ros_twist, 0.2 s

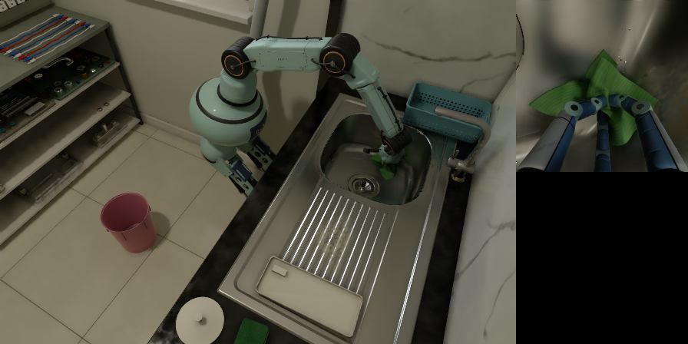R 569 104 686, 0 50 -87, 18 85 49, 6, tips 0 0 146, 8 13 147, -14 9 141. Base. Camera 543 -959 1714, -31 56 -77, 88 47 -1

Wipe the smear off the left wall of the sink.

twist: {linear: {x: 0.004, y: 0.026, z: 0.037}, angular: {x: 0.67, y: -0.01, z: 0.00}}
gripper: {position: 0.014}
thumb: {thumb_x: 0.000, thumb_y: 0.000, thumb_z: 0.000}
index: {index_x: 0.000, index_y: 0.000, index_z: 0.000}
middle: {middle_x: 0.000, middle_y: 0.000, middle_z: 0.000}
cmd_vel: {linear: {x: 0.000, y: 0.000}, angular: {z: 0.00}}
